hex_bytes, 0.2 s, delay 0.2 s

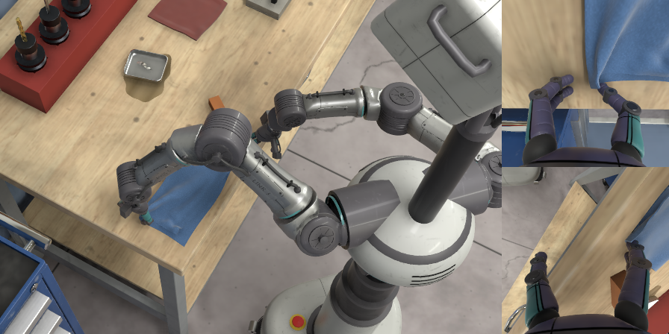R 86 1442 803, -37 93 -6, -89 -37 -27, 83, tips 0 -50 96, 8 49 97, -8 50 97. L -160 1417 626, -6 100 4, 80 7 -60, 26, tips 0 19 96, 8 -18 97, -8 -18 97. Camera 2334, 5 88 47, 100 -5 0

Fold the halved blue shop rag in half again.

8008008008008008001DB80080080080080080080080080080481377C799803855B03800800800800800800800800800
